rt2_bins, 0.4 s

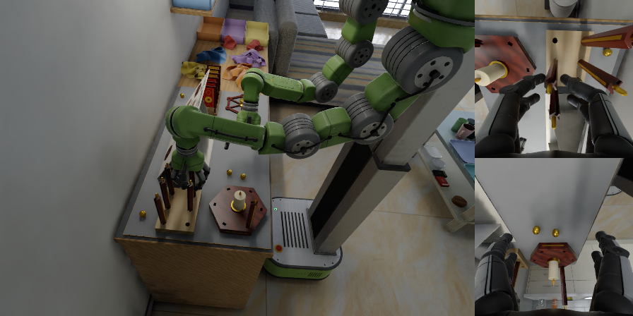R 406 13 926, 2 43 -90, -100 4 0, 126, tips 19 -74 147, 18 74 147, -18 74 147, -18 -74 147. L 587 240 972, 0 0 -100, 100 -3 0, 22, tips 18 17 148, 18 -21 149, -18 -31 146, -18 31 147. Base. Camera 475 736 1645, -4 -68 -74, -100 -3 8

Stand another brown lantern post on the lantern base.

0 128 128 128 128 128 128 0 128 128 128 128 128 128 128 128 128 128 128 128 128 128 128 128 128 128 244 128 128 128 128 141 123 128 128 128 128 128 128 128 128 128
